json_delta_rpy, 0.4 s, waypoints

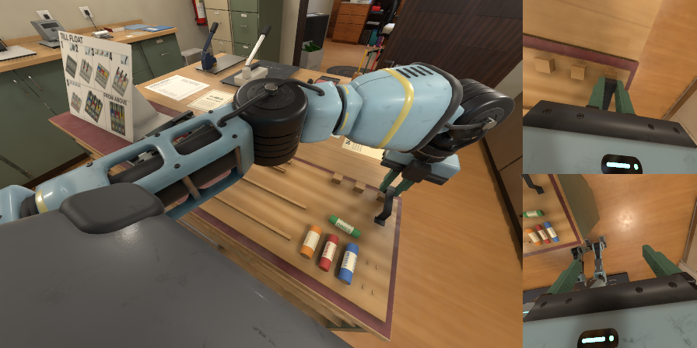R 322 -288 257, 0 0 -100, 0 -100 0, 110. L 576 -96 53, 0 0 -100, 1 -100 0, 19. Base. Head 32 49. Camera 191 41 400, 56 35 -75, 52 -85 0

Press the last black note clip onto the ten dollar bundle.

{"right": {"position": {"x": -0.1, "y": 0.0, "z": 0.0}}, "left": {"position": {"x": -2.8, "y": 29.3, "z": 31.9}, "rotation": {"roll": 0.1, "pitch": 0.1, "yaw": -0.1}, "grip": 0.00}, "base": {"forward": -0.4, "left": 0.2, "turn_left": 0.0}, "head": {"pan": -0.1, "tilt": 0.0}}
